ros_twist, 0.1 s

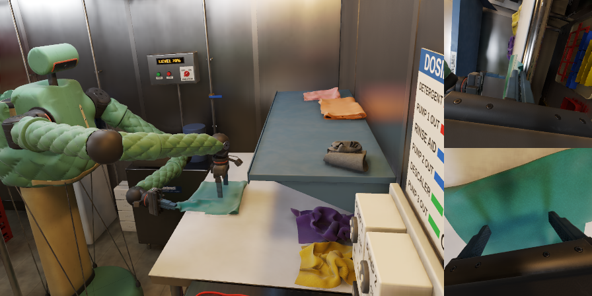R 837 4 938, 0 0 -100, 9 -100 0, 110. L 658 -128 907, 98 -19 -5, -5 0 -100, 2. Base. Camera 1308 -1341 1646, -30 89 -34, 95 30 -8

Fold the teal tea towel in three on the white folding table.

right_twist: {linear: {x: 0.005, y: -0.001, z: -0.044}, angular: {x: 0.00, y: 0.00, z: 0.00}}
right_gripper: {position: 0.110}
left_twist: {linear: {x: 0.000, y: 0.000, z: 0.000}, angular: {x: 0.00, y: 0.00, z: 0.00}}
left_gripper: {position: 0.000}
cmd_vel: {linear: {x: 0.000, y: 0.000}, angular: {z: 0.00}}
